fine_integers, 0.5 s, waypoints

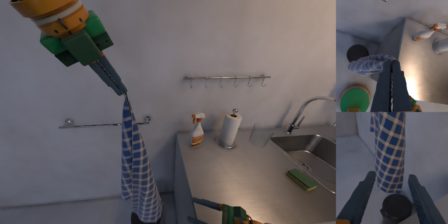R 331 -121 1013, 49 81 -33, 85 -52 -2, 54. L 422 84 1449, 52 -21 -83, 28 -87 39, 2. Head -5 28. Camera 144 -10 1529, 88 -8 -47, -9 -100 0
33063,-12147,101295,-19059,-10479,-13357,5371,42205,8380,144904,26786,5511,6933,193,-877,4896

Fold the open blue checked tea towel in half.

33058,-12157,101297,-19059,-10453,-13356,5371,42200,8379,144878,26282,6897,6686,294,-881,4897
